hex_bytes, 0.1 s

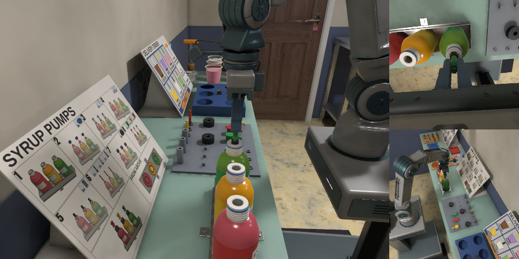R 85 250 521, 0 100 0, 10 0 99, 9. Camera 1265, 0 45 89, 100 0 0

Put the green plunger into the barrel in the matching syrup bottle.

7F480081B800800800FF9
